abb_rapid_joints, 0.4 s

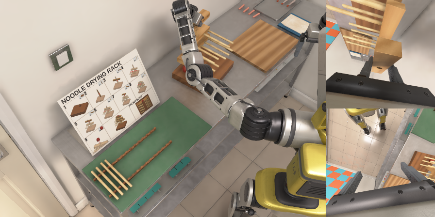R joints 117 5 -68 81 -64 115 -92, 340 29 445, 0 0 -100, 0 100 0, 110. L joints 76 44 -19 45 62 -90 -41, 622 476 308, 58 -28 -77, 45 90 0, 40. Torso joints 477. Base. Camera -570 426 1253, 58 10 -81, 17 -99 0
T_ROB_R: MoveAbsJ [117.0,4.5,-68.3,81.2,-64.3,115.3,-92.2], vmax, fine, tool0;
T_ROB_R: g_MoveTo 110.0;
T_ROB_L: MoveAbsJ [75.5,44.4,-18.8,44.9,61.9,-89.7,-41.4], vmax, fine, tool0;
T_ROB_L: g_MoveTo 39.8;
Set_torso [477.2];
Set_base [0.0,0.0,0.0];

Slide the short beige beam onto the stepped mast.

T_ROB_R: MoveAbsJ [117.0,4.5,-68.3,81.2,-64.4,115.3,-92.2], vmax, fine, tool0;
T_ROB_L: MoveAbsJ [73.5,44.6,-18.0,44.8,62.7,-88.6,-42.5], vmax, fine, tool0;
T_ROB_L: g_MoveTo 29.7;
